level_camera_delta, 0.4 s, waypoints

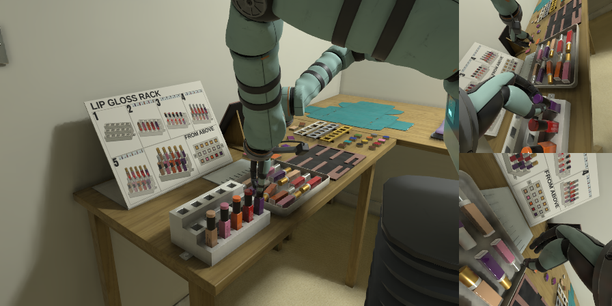R 121 372 972, 22 94 26, -77 0 64, 21, tips 13 22 105, 18 56 106, 4 57 105. L 67 360 702, 0 100 -1, 10 -1 -100, 10, tips 12 -27 104, 18 -52 105, 4 -46 104. Base. Camera 466, 0 37 93, 100 0 0

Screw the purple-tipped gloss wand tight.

R500501500500500500501t500499500i500500500m500500500 L499501498500583499490t501489497i499510497m500501499 B500500500
